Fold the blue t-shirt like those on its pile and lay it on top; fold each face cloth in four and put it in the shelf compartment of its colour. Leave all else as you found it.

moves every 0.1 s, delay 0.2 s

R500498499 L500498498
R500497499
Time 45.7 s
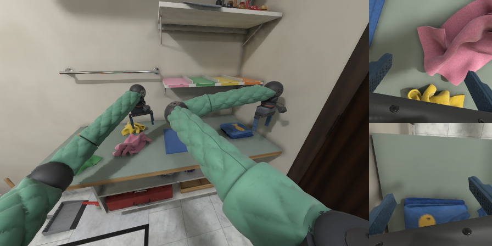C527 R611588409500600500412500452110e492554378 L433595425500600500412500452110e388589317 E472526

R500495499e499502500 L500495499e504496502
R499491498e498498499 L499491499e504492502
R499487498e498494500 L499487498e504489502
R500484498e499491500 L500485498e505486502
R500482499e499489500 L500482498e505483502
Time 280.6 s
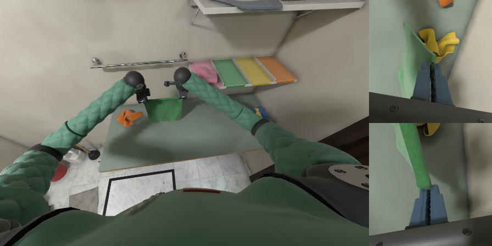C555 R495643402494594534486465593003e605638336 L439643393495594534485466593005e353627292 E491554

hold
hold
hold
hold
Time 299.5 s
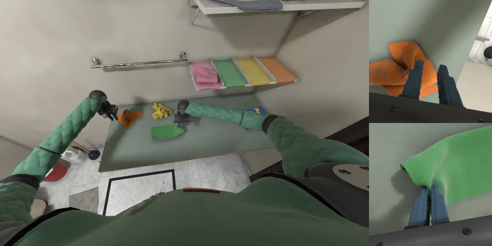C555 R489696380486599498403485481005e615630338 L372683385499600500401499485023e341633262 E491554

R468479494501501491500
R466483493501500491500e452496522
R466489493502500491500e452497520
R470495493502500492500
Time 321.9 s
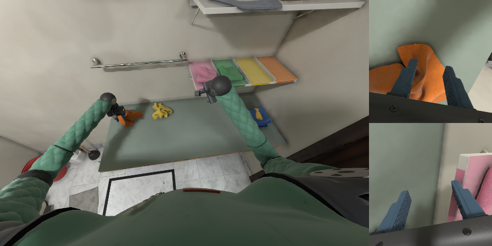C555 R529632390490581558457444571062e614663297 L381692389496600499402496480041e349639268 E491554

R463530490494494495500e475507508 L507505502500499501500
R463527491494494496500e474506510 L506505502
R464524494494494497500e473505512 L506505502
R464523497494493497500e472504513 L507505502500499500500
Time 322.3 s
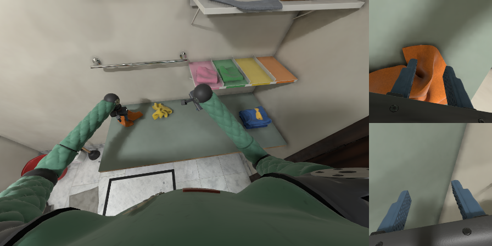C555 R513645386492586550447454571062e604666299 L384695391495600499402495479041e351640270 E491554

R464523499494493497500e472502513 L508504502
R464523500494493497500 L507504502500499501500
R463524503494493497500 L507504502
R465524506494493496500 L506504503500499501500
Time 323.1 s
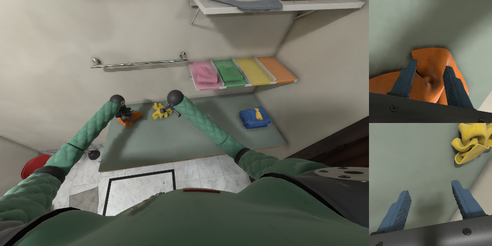C555 R483665387494594534430472566062e584667308 L388700393494600499403494477041e355642273 E491554

R465521511494494498500 L506503501500499501500
R468520510495494498500 L505503501
R476515509497495498500 L504502501
R483509507498497499500 L504500501
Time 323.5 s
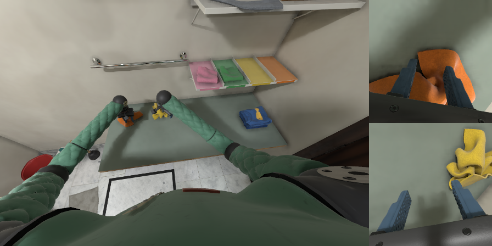C555 R466677393496597524423482561062e568665315 L391703394493600498403492476041e358644274 E491554

R492504503 L503499500
R498500500500499500500
hold
R502498499500500500500
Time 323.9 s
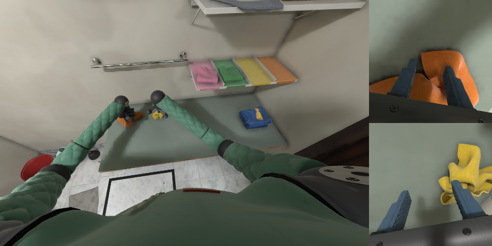C555 R460681395497598521420485558062e564663317 L392704395493600498403492476041e359644274 E491554

L501499499
L501502498500499500500
L501505497500497500500
L501507497500496500500
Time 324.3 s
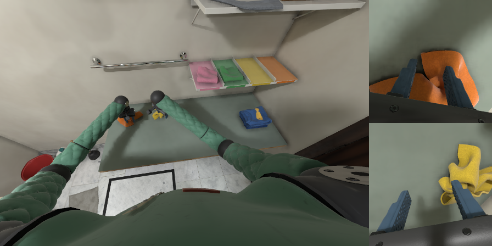C555 R460681395497598521420485558062e563663317 L392704395493600498403492476041e359644275 E491554

L501509498500496500500
L501510498
L501509498
L501506498
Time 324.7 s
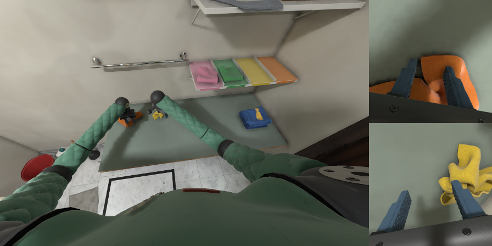C555 R460681395497598521420485558062e564663317 L392707394493600498405493471041e360646274 E491554

L501504499
hold
L501501499
hold
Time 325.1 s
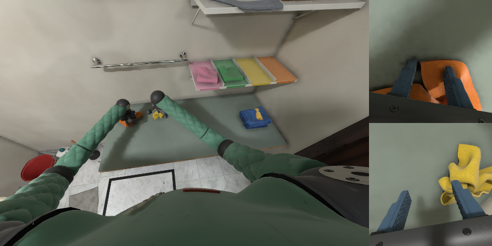C555 R460681395497598521420485558062e563663317 L392711394493600498405493471041e361647274 E491554

hold
L501501499500500500492
hold
L500501500
L501501500500500500492
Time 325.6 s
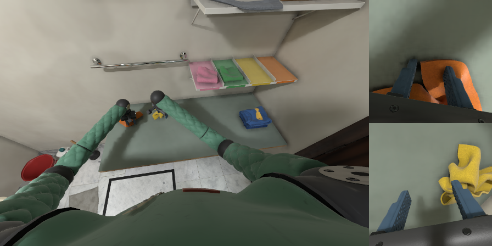C555 R460681395497598521420485558062e563663317 L392711394493600498405493471033e361647274 E491554

hold
L502501499501500500492
Le501499504
L503502499500500499492
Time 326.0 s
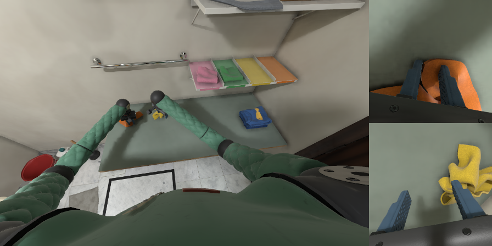C555 R460681395497598521420485558062e563663318 L391711394492600498405492470019e361646274 E491554

L503502499500500499500
L503502499500500499495
hold
L503502499500500499496
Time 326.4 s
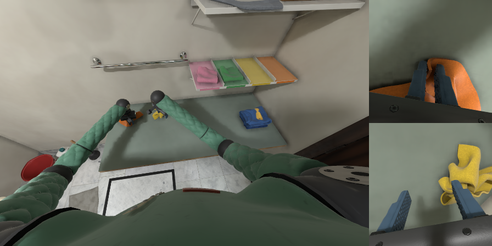C555 R460681395497598521420485558062e563663318 L392710394492600498405492470011e360646274 E491554

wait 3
L503503499500500499497
L503503499500500499497
L503503499501500499497
hold
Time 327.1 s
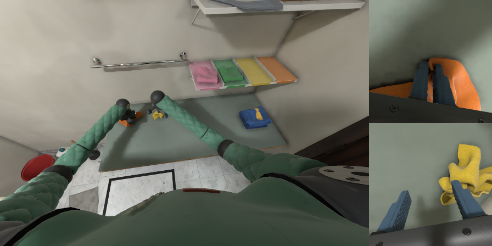C555 R460681395497598521420485558062e563663318 L391710395492600498405492470009e360646275 E491554

hold
L503494495500503498497
L503487492501507497500
L501485487501511497497
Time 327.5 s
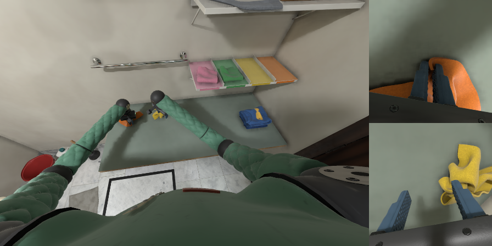C555 R460681395497598521420485558062e563663318 L391710395492600498405492470009e360646274 E491554

L499485484502514497500
L497488483502515498500
R501498499 L497491483502516499500
L497493483502516499500
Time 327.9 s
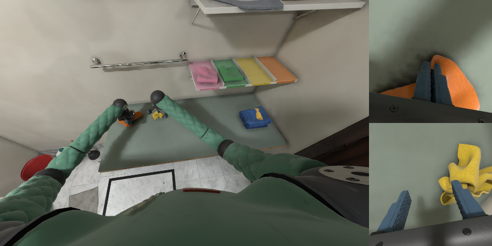C555 R460681395497598521420485558062e563663317 L391705389496600501401496487003e353642267 E491554

L497495483501516499500
L497496482501516499500
L497496483501516500500
L498497482501517500500
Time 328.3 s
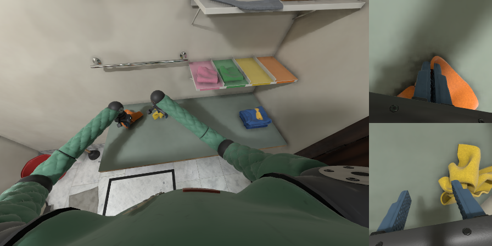C555 R460681395497598521420485558062e564663318 L390703382498600504401498510003e346639261 E491554

L498499482501517501500
L498499483501516501500
L497498484501516501500
L498498485501516501500
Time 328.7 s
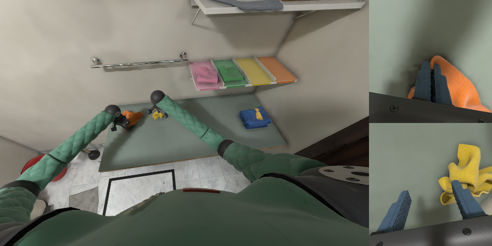C555 R460681395497598521420485558062e564663318 L389702376499600506405497530003e342635256 E491554

L498498485501516501500
L499498486501515501500
L498498487500513501500
L499499489500511501500
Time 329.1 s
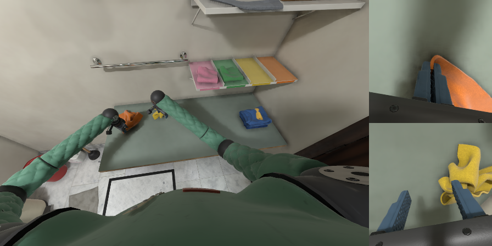C555 R460681395497598521420485558062e564663318 L388702370499600508414495552003e337631251 E491554

L499499492501508501500
hold
L501498498
hold
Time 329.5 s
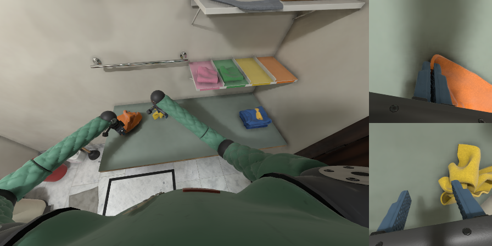C555 R460681396497598521420485558062e564663318 L387703365499600509424493565003e334628248 E491554

hold
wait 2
R490499502499497500480e489493510
R478500505498494500500e480489516
R466499509498491499500
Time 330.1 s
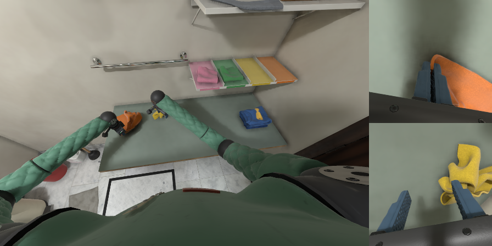C555 R460681396497598521420485558062e564663318 L387702365499600509424493565003e334628248 E491554

R461500509497489499500
R458500509497488499500
R458501509497487499500
R460502509497487499500
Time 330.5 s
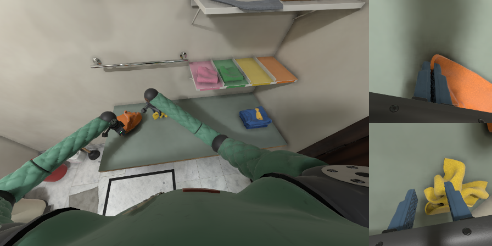C555 R448681399496598517413488548042e554659324 L387702365499600509424493565003e334628248 E491554

R463503509497488500500
R465505509497489500500
R465508509497489500500e462476515
R465515509496489501500
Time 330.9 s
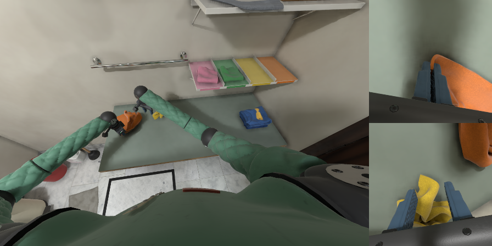C555 R429683403495599511405492530042e536649331 L387702365499600509424493565003e334628247 E491554

R468521510497489501500
R472526508497490501500
R477526506497491501500
R483522504498493501500
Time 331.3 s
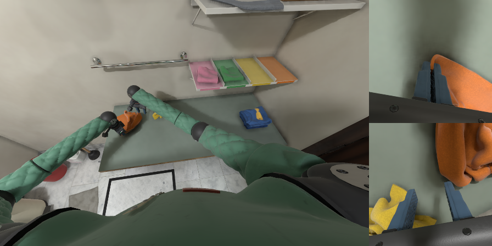C555 R414691408494600504401494515042e522641334 L387702365499600509424493565003e334628247 E491554

R489515503499495501500
R495508501
hold
R501498499
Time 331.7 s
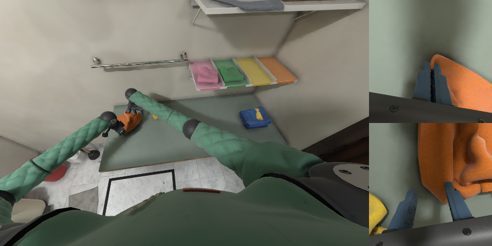C555 R408700409494600500400494507042e515638334 L387702365499600509424493565003e335628247 E491554

hold
hold
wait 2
R501497499
hold
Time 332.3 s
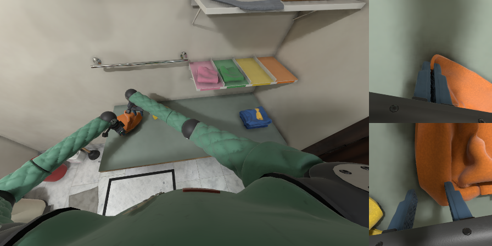C555 R407701410493600500400493506042e514638334 L387702365499600509424493565003e334628247 E491554

hold
R501498499
hold
R502500498500500500495
R505504496500502500500
R506508494500504500500
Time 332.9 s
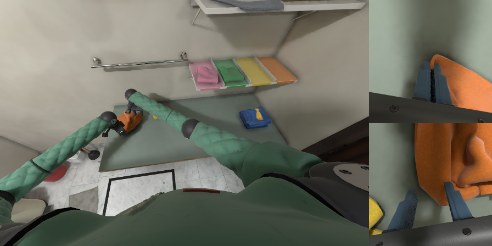C555 R407701409493600500400493506042e514638334 L387702365499600509424493565003e334628247 E491554

R506512494500505500500
R504514496
R502514499
R500511499
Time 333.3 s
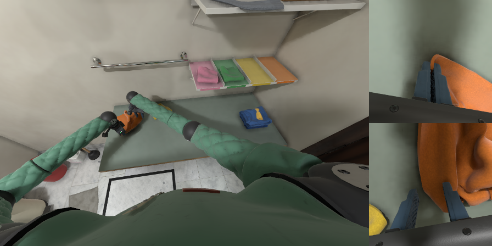C555 R409705408493600501401493512037e515640333 L387702365499600509424493565003e334628247 E491554

R500509499
R502508499500501500500
hold
hold
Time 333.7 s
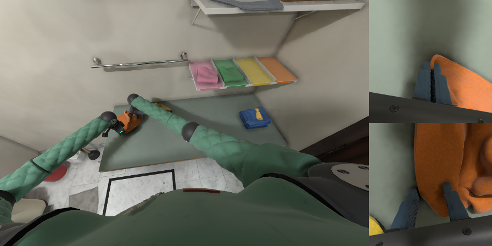C555 R408710408493600501401493512037e514641332 L387702365499600509424493565003e334628248 E491554

hold
R503501500500500499492
hold
R503501500
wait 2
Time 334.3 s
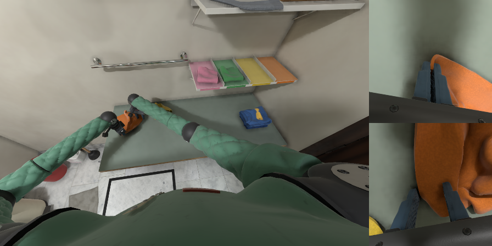C555 R408709408492600500401492512037e514641332 L387702366499600509424493565003e334628248 E491554

hold
hold
R502501499500500500492
R502499499
R502498499500500500492
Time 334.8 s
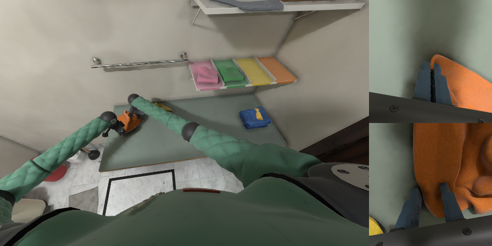C555 R409710408492600500401493512021e514641331 L387702365499600509424493565003e334628248 E491554

hold
R501498499501501499495
hold
R501498499500500500497
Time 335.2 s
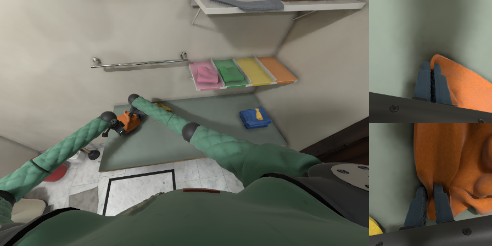C555 R409710408493600500401493512007e515641331 L387702365499600509424493565003e334628247 E491554

hold
hold
hold
R503490497501502500497 L500493500500502501500
R504480495501505500500 L499487500500503501500
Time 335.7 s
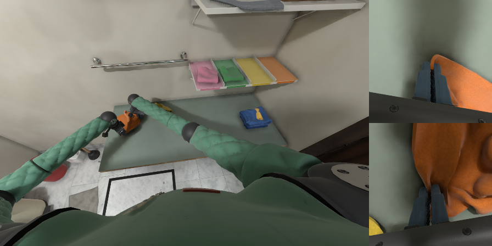C555 R409710408493600501401493512005e514641331 L387702365499600509424493565003e334628247 E491554

R505472494501508499500e502497504 L499481500500504500500
R505468493502511499500e502497504 L498479500500505500500
R507466494503514499500 L496476501501506501500
R509468494503516500500 L496476501501506501500
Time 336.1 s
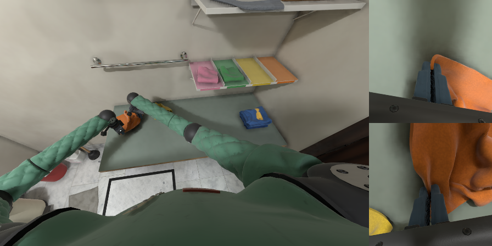C555 R410702406494600503402494520004e519643332 L387697365499600509427493568003e332624248 E491554

R510468494503516500500 L495475501501506501500
R511467494503516500500 L494475501501506501500
R511471494503515500500 L495477500501506501500
R511474494503514500500 L496478499501506501500
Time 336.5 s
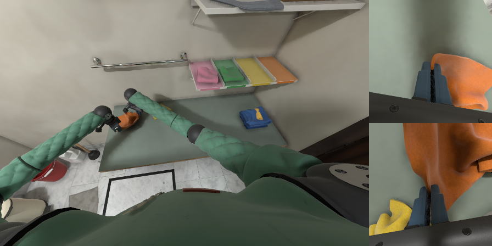C555 R413689404495600509409492541004e523646330 L384688366498599511433491574003e329619248 E491554

R511479495503511500500 L496481500501505501500
R508485496502508500500 L498486500
R505492498 L500492500500501500500
L500496499500501500500
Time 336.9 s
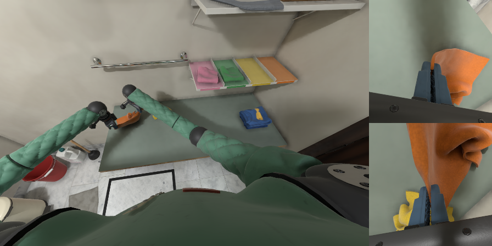C555 R417680402497599513417490555004e525648329 L382681367498599512439489578003e327616247 E491554

hold
hold
R502498499
hold
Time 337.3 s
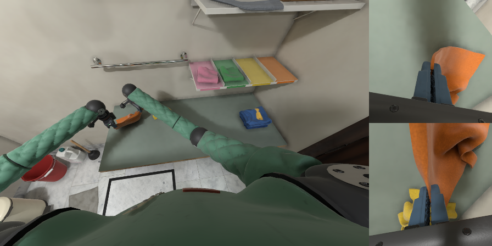C555 R418678402497599514419490558004e525649328 L382679367499599513440489579003e326615247 E491554

R502497498500501500500 L501497499
R503490495501504501500e497497503 L501489500501502501500
R505481491502508502500 L501480500502505502500
R509472488504512503500 L501472501503507502500
R512468486504514503500 L503468501504508503500
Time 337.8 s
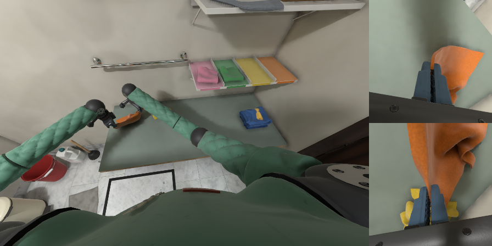C555 R419675400496599515422488562004e527650328 L382675367498599514442487581003e326614247 E491554

R516467487505515504500 L504466502504509503500
R518469487505516504500 L505467503504510503500
R520472488504516504500e505507493 L504470503504509502500
R520473487504515504500 L505472503505509503500
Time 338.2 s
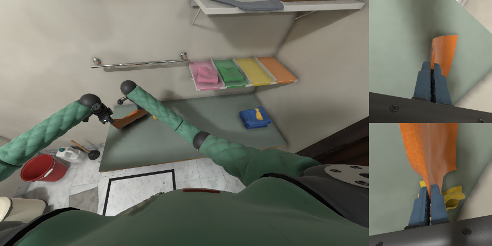C555 R424664396495597522436480574004e529653325 L383664368496598519452481586003e324610248 E491554

R522474488504515504500 L505475503505509503500
R524476488505516504500 L507477504504510503500
R528478490504514504500 L511478505504509503500
R532480491504511503500 L518480506504507503500
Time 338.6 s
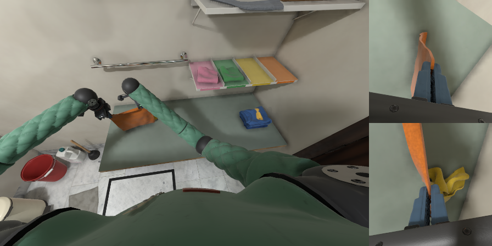C555 R433652390494595529457471586004e533659319 L385652370496596527466473590003e321605248 E491554

R539481493504510503500e520508495 L527482508504506504500
R546482494504511503500e525509495 L535482510504506504500
R550485497503510503500e526509493 L539485510503506504500
R549488498503510503500e526509492 L540488511503506504500
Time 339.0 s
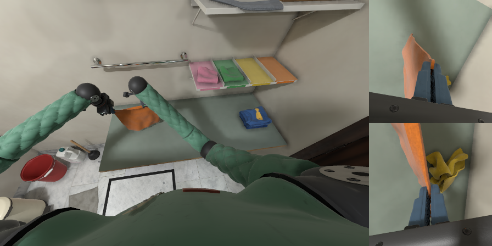C555 R448644387493593535473464589004e542664315 L396645374496594533477467591003e324607256 E491554

R549491502503509502500e528507494 L541492511503505503500
R547495505502506501500e527505496 L539495512502503503500
R546498510500504500500e527502499 L538498513
R544501514e527500502 L536499515501500502500
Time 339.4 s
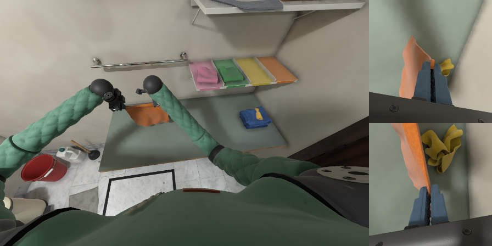C555 R465640387492592539485460590004e553667311 L412641379496593537485463592003e331614268 E491554

R544501517e527498505 L537500517
R544502519499500498500e527498505 L537501519
R543503521e525496506 L536502519
R537503520499501499500e521495506 L531503517
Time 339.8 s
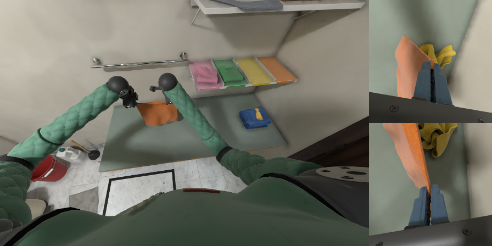C555 R482641394492592538486461591004e564668310 L428642386496593538486462591003e342621282 E491554

R530503518 L524503514
R521502513 L516502510
R513501507 L508501505
R507499503500500499500
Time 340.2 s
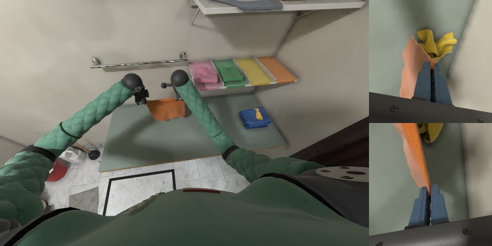C555 R492643400492593537486462591004e570667311 L439643392495593538486462591003e351625291 E491554

hold
hold
hold
hold
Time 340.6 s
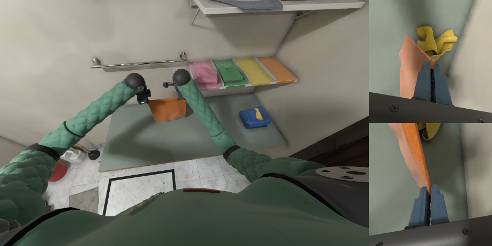C555 R493643401492593537486462591004e571667311 L440643393496592538486462591003e352625292 E491554

L498499499
hold
hold
hold
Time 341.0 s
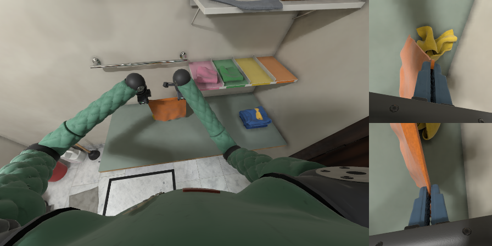C555 R493643401492593537486462591004e571667311 L440643393496592538486462591003e352625292 E491554

R504499500
hold
hold
hold
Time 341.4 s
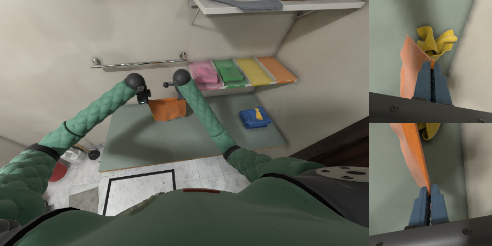C555 R493643401492593537486462591004e571667311 L440643393496592538486462591003e352625292 E491554

hold
hold
hold
hold
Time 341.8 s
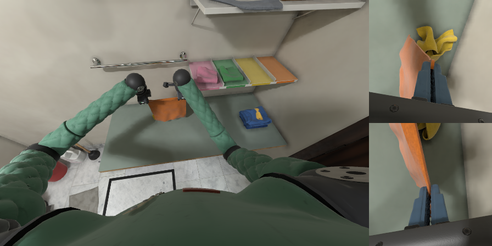C555 R493643401492593537486462591004e571667311 L440643393496592538486462591003e352625292 E491554

hold
hold
hold
hold
